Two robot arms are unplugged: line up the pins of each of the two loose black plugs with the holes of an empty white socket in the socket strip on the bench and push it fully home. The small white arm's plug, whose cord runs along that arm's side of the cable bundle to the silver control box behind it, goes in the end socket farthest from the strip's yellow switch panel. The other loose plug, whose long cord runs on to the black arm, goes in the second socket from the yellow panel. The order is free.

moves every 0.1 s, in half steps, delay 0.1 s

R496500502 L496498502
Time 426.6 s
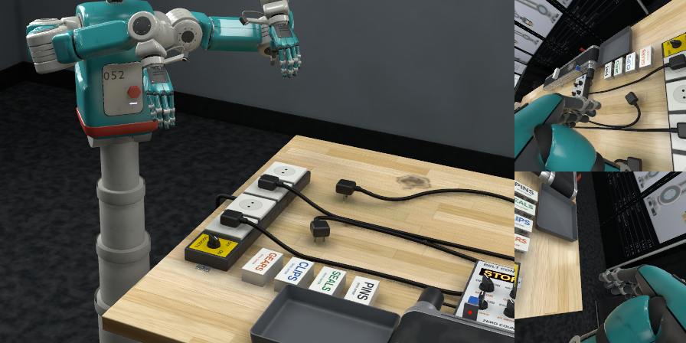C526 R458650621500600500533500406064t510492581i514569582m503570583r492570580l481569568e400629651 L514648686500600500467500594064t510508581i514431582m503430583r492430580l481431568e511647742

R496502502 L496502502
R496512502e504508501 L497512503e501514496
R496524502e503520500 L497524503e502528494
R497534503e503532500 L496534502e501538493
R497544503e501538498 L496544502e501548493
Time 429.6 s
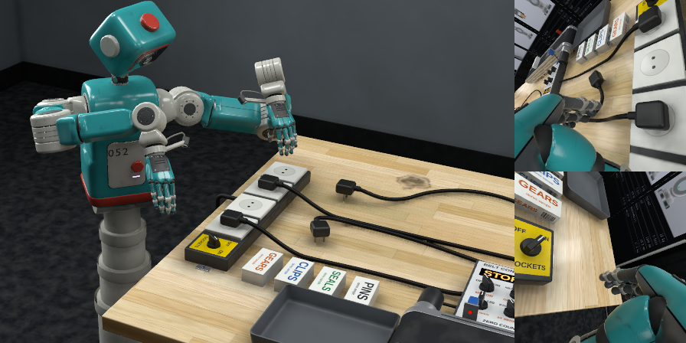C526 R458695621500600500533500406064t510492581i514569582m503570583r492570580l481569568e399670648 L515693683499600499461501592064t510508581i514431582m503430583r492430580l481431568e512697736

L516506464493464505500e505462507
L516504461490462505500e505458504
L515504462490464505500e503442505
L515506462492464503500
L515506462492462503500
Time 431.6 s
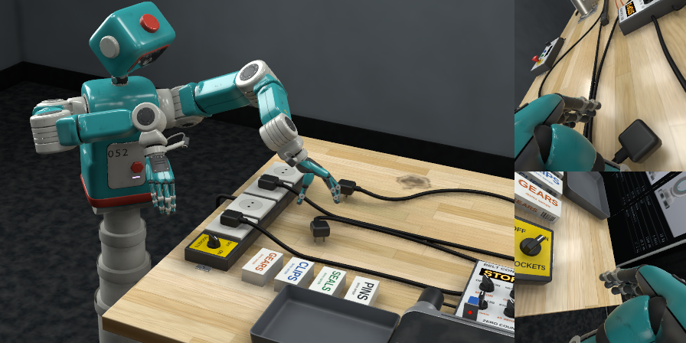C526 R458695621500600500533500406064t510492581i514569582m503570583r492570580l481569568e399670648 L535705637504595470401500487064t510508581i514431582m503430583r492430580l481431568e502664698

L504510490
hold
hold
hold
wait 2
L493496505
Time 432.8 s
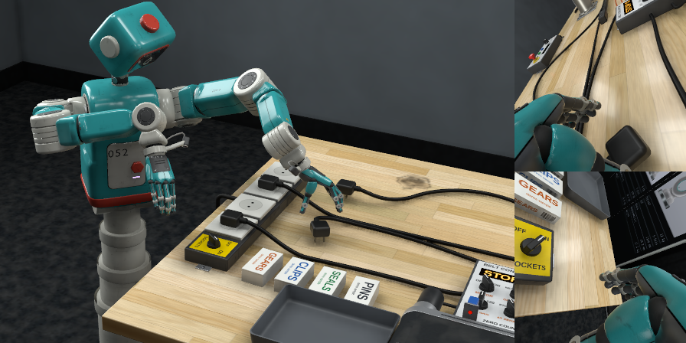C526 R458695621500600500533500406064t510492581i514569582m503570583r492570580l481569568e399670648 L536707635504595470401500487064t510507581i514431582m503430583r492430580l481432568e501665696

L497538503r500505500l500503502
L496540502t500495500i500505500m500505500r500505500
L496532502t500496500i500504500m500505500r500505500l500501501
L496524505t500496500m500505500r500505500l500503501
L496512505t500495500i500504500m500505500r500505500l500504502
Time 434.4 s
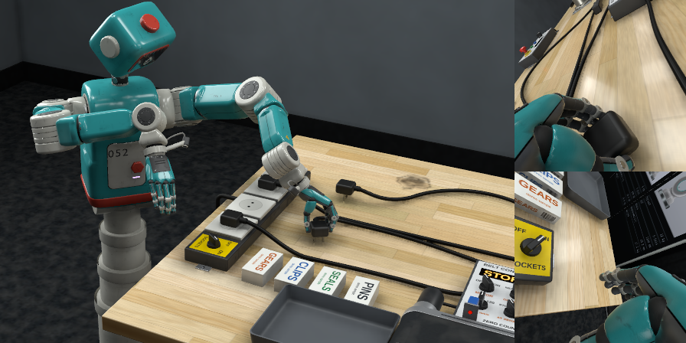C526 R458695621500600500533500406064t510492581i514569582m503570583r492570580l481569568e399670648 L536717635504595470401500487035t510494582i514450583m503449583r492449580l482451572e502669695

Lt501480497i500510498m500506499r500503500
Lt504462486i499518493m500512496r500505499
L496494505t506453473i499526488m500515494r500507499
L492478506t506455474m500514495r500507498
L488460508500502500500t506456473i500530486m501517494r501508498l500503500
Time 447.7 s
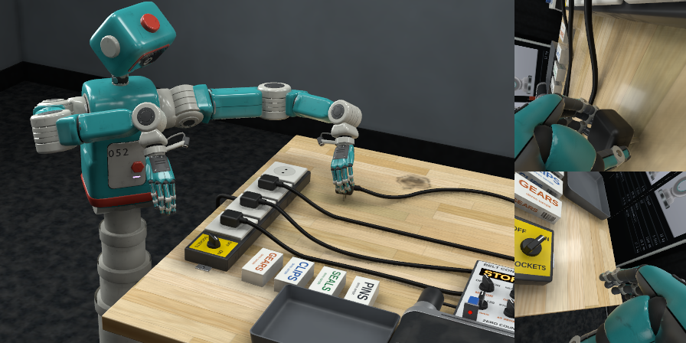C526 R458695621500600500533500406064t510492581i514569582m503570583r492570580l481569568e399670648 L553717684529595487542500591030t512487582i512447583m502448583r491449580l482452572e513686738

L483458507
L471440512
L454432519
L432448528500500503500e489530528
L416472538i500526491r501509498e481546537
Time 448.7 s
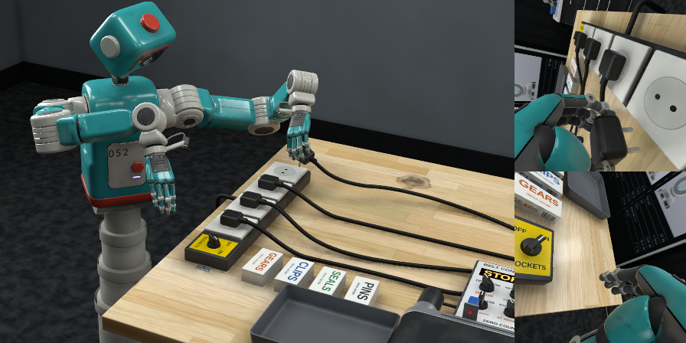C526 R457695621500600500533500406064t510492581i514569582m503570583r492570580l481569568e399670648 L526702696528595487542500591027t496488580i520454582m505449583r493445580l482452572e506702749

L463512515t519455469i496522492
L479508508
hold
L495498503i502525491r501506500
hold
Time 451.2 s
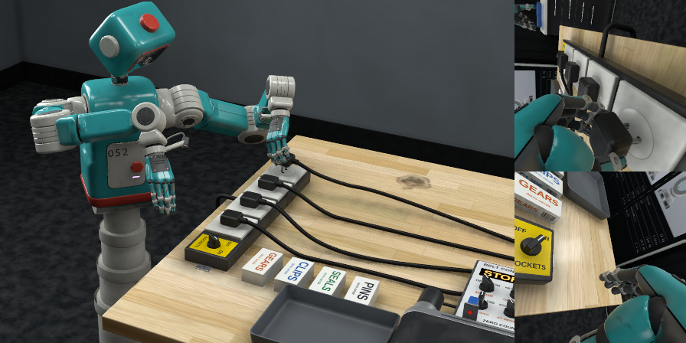C526 R458695621500600500533500406064t510492581i514569582m503570583r492570580l481569568e399671648 L518707699538591485550494587030t508489582i518450583m502449582r491449580l482452572e501709753

hold
hold
Lt512454467i491525490
hold
hold
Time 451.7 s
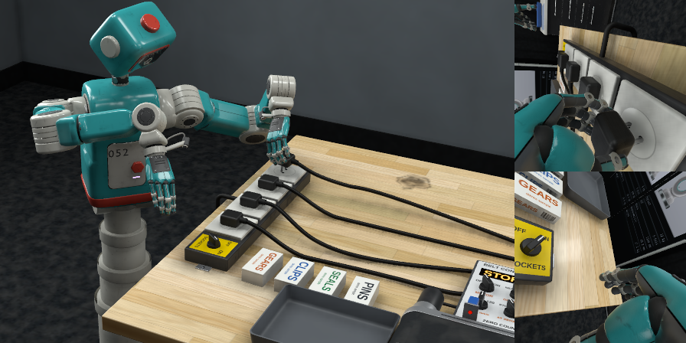C526 R458695621500600500533500406064t510492581i514569582m503570583r492570580l481569568e399670648 L518707699538591485550493587030t508489582i519450583m503449582r492449580l482452572e501709753

hold
Lt511455468i497526490
hold
hold
Lt508455469i501525491r501506499
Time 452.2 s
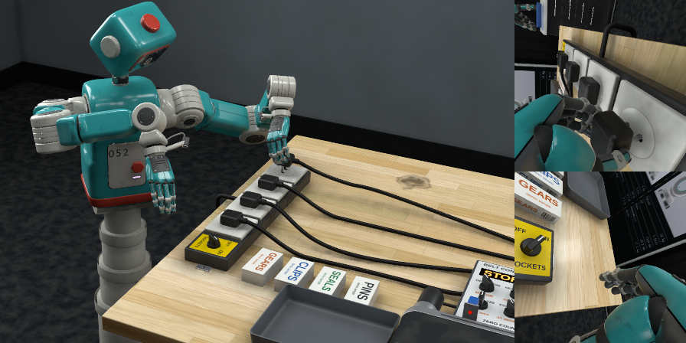C526 R458695621500600500533500406064t510492581i514569582m503570583r492570580l481569568e399670648 L518707699538591485550493586030t512489581i512449582m502450582r491451580l482452572e501709753

L497496503
L496492502
L496492502496496499500t504456470i502526491m502512496
L495494503493492496500
L495496503488490495500
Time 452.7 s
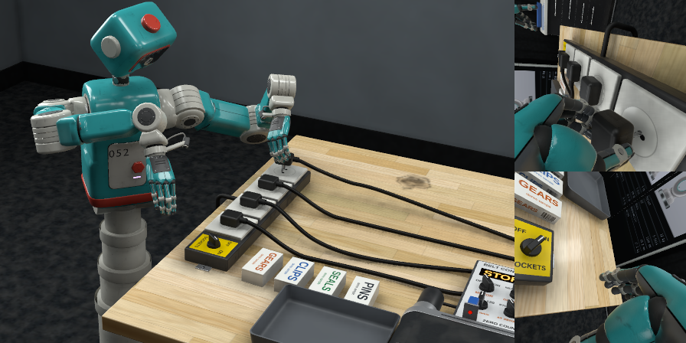C526 R458695621500600500533500406064t510492581i514569582m503570583r492570580l481569568e399670648 L519706699539591484549494587030t515488581i514448583m502450582r492452580l482452572e501709753

L495496503488490495500t505456470i498528489
L496496502
L496496502497496500500
Li501526491
hold
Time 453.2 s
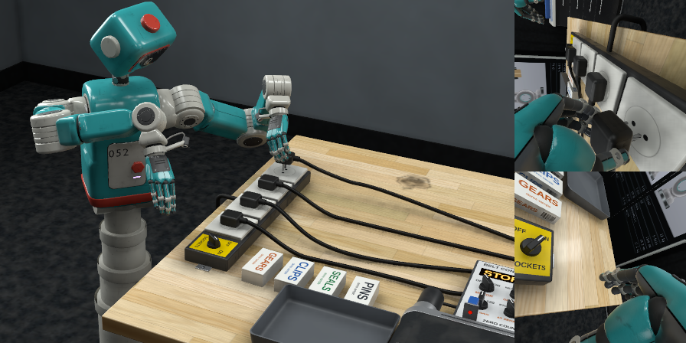C526 R458695621500600500533500406064t510492581i514569582m503570583r492570580l481569568e399670648 L519706699542589481543499590030t510488581i511448582m502449582r491450580l482452572e499711753

L496498502501500498500
L496500502505506497500i499527490r501508498
L496500502508512497500
L496500502510514495500
L496498502511514494500
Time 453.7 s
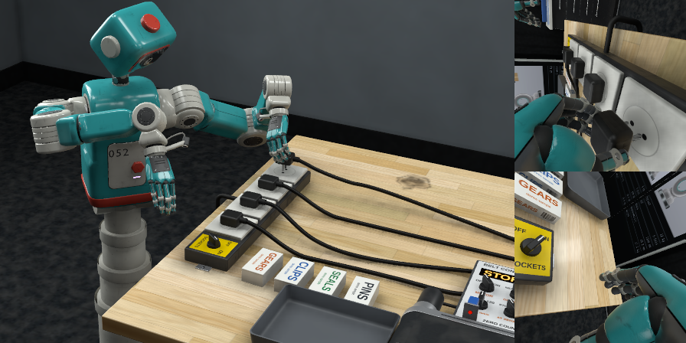C526 R458695621500600500533500406064t510492581i514569582m503570583r492570580l481569568e399670648 L519706699542589482549495587030t511488581i511448582m502449582r492450580l482452572e500710753

hold
hold
hold
L497498503500500500500
Lt506456471
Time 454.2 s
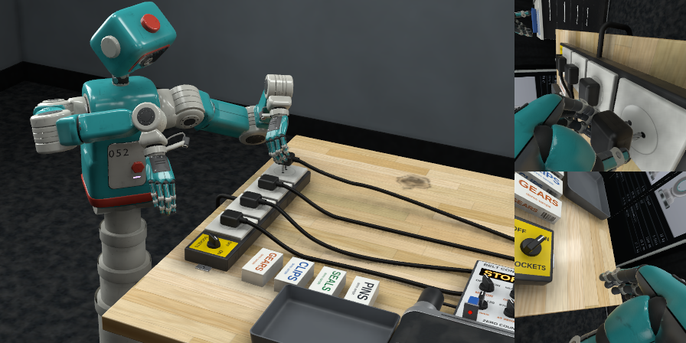C526 R458695621500600500533500406064t510492581i514569582m503570583r492570580l481569568e399670648 L519706699543588483553490584030t512488582i511448582m502449582r492451580l482452572e501709753

hold
hold
hold
L496496502501504498500
L496498502504508498500
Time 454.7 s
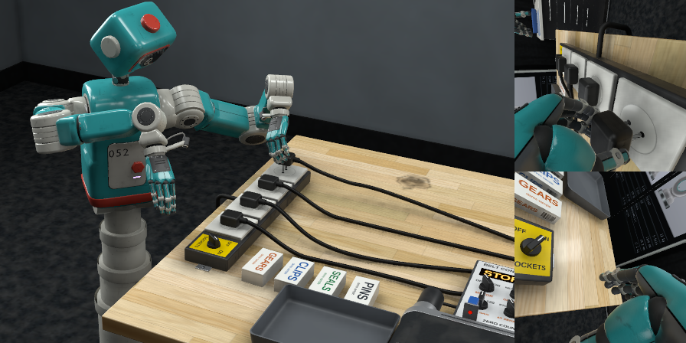C526 R458695621500600500533500406064t510492581i514569582m503570583r492570580l481569568e399670648 L519706699543588483554490584030t511488582i511448582m502449582r492451580l482452572e501709752

L499500502t505456471
L499500502501502498500
L496502502
L496504502
L496506502
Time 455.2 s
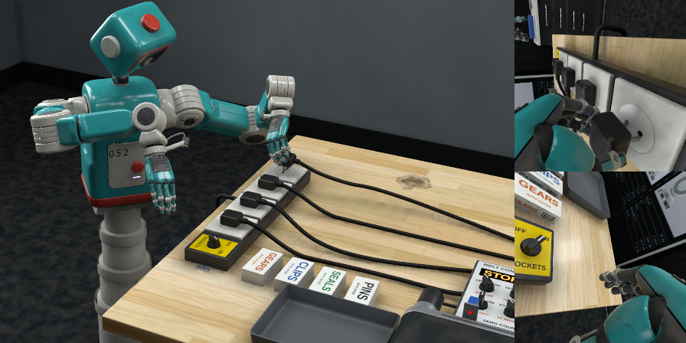C526 R458695621500600500533500406064t510492581i514569582m503570583r492570580l481569568e399670648 L519707699544588483556488582030t507488581i511448582m502448582r492449580l482452572e501709752

L496506502
hold
hold
Lt511457472r501508498
hold
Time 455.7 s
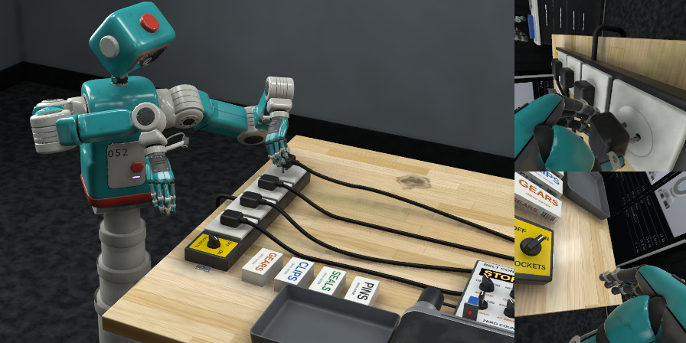C526 R457695621500600500533500406064t510492581i514569582m503570583r492570580l481569568e399670648 L519708699544588483556488582030t506488581i511448582m502448582r491449580l482452572e501710753

hold
L499504504496496502500
L499504504495490503500
L499504504492486503500
L499504504492488503500
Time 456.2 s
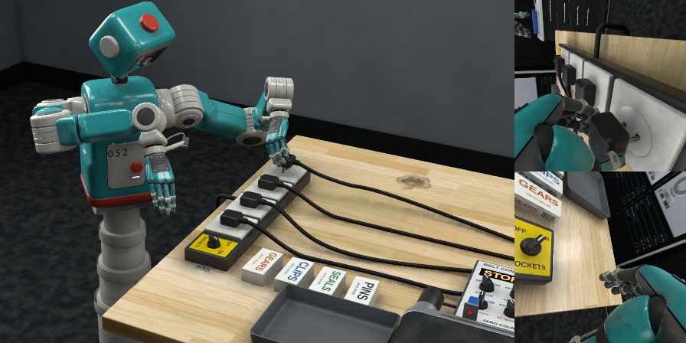C526 R457695621500600500533500406064t510492581i514569582m503570583r492570580l481569568e399670648 L519708699543588482551493586030t507488581i511448582m502448582r491449580l482452572e499711753

L497504503495492503500
L496504502
hold
hold
Lt511456471m501515495r500507499
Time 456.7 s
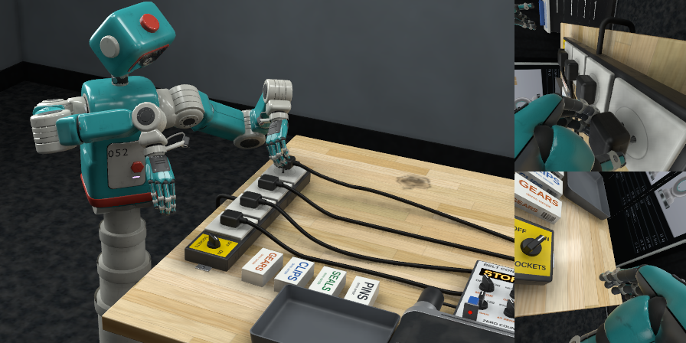C526 R457695621500600500533500406064t510492581i514569582m503570583r492570580l481569568e399670648 L519709699543588481548496587030t507488581i511448582m502448582r491449580l482452572e498713754

L497506503
L497510503
L497512503
L499512502
L499512502500498500500
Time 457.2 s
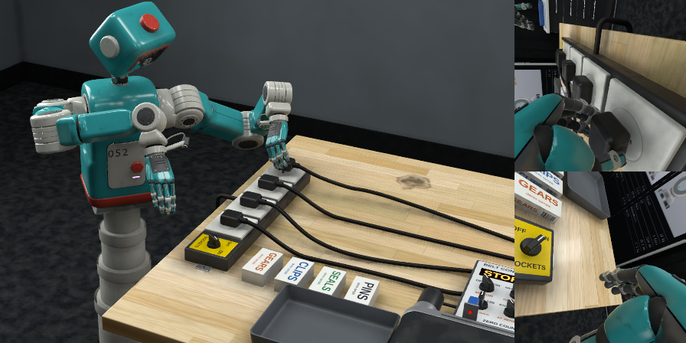C526 R457695621500600500533500406064t510492581i514569582m503570583r492570580l481569568e399670648 L518711699543588481549496587030t507488581i511448582m502448582r490449580l482452572e497714754

L499512504
L500514503
L500518503
L502520504502498501500
L502522504t511457472r502507499
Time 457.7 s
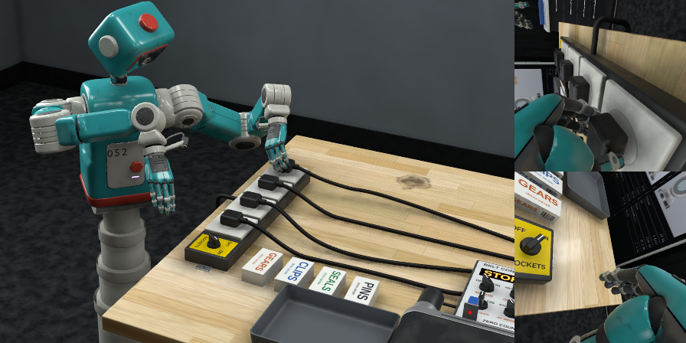C526 R457695621500600500533500406064t510492581i514569582m503570583r492570580l481569568e399670648 L518712700543588481548496588030t505488581i510448582m501448582r490449580l482452572e496715754

L502520504502498501500
L503522505
L505526504
L505528504
L503500503502500501500
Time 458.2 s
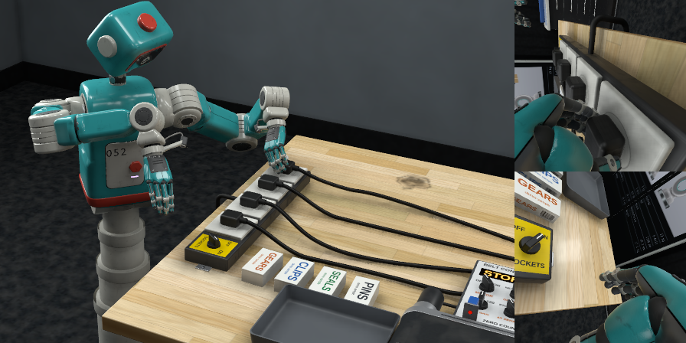C526 R457695621500600500533500406064t510492581i514569582m503570583r492570580l481569568e399670648 L518713700544588480546497588030t502488580i509448582m501448582r490448580l481452572e495716755

L503500503500500500500
hold
hold
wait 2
L500502503t507469488i502517496m501509498r501504499
L500498503t501494499i501503500m500502500r500501500
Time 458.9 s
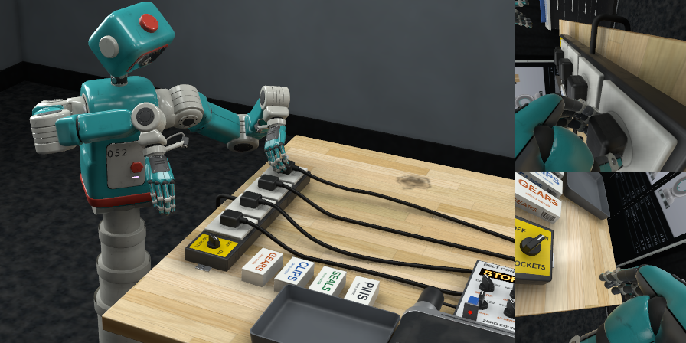C526 R457695621500600500533500406064t510492581i514569582m503570583r492570580l481569568e399670648 L518713700544587480546497589030t504488581i510448582m502448582r491448580l482452572e495716755

Lt500502500i500498500m500498500r500498500l500498500
L500496503t500504500i499497500m500497500r500497500l500496500
L500480503t501511500i499493500m500493500r500493500l500491500
L497458503t503521499i501484499m501483499r500482499l500484498
L489434504t504516500i502486499m501484500r500485500
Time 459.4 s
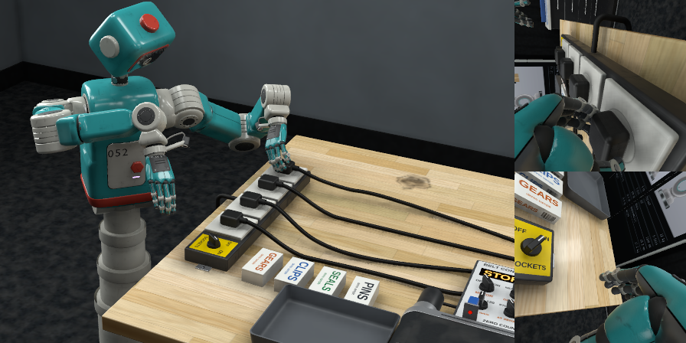C526 R458695621500600500533500406064t510492581i514569582m503570583r492570580l481569568e399670648 L519710700544588480546497589044t504495581i510441582m501442583r491442581l481446572e497713754

L482418505t504509500i503492499m501492500r501493499
L475416510t503501501i502500501m501500501l500496498
L471422515t502499501m500503500
L473436513i501502501m500502500
L478452510
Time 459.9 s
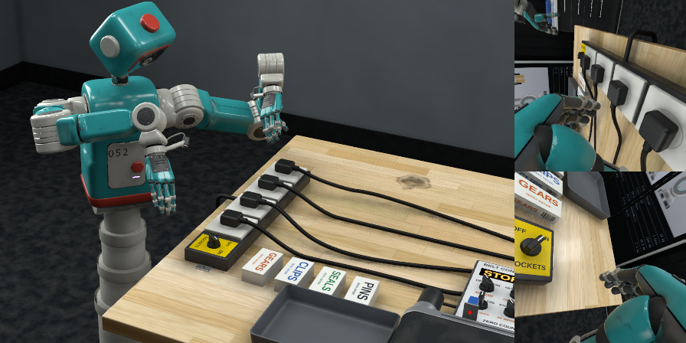C526 R457695621500600500533500406064t510492581i514569582m503570583r492570580l481569568e399670648 L514690702544588480546497589064t509507581i513431582m503431583r492432580l481434569e507701749

L488474505t501499500
hold
hold
hold
hold
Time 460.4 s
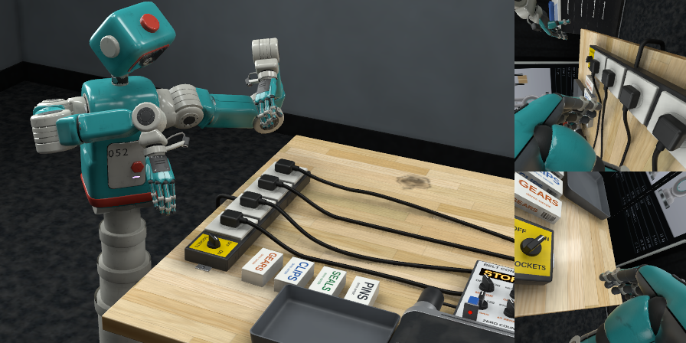C526 R458695621500600500533500406064t510492581i514569582m503570583r492570580l481569568e399670648 L512685703544588480546497589064t510506581i514432583m503432583r492432580l481433569e508698748

L496498502
hold
hold
hold
hold
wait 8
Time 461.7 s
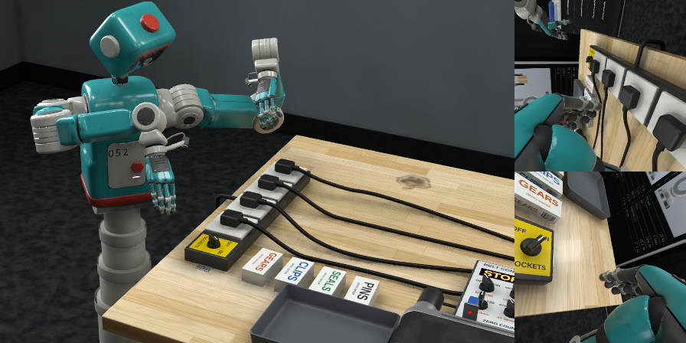C526 R458695621500600500533500406064t510492581i514569582m503570583r492570580l481569568e399670648 L512685703544588480546497589064t510506581i514432583m503432583r492432580l481433569e508698748

done
